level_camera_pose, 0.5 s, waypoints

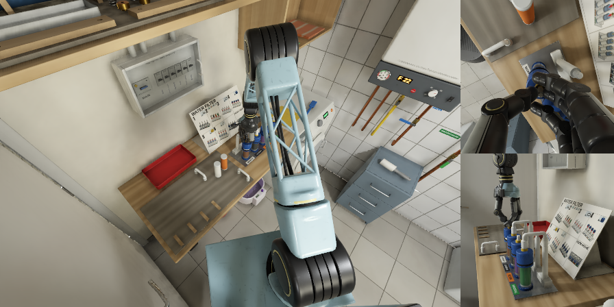R 103 855 788, 1 100 0, -31 0 95, 6, tips 0 -10 175, 30 0 175, 0 20 178, -30 -2 174. Camera 1045, 0 78 62, 100 0 0
R526714447501600500469500595006t500500500i500500500m500500500r500500500

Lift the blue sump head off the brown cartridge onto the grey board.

R527714449500600500402500518000t500513494m500484495
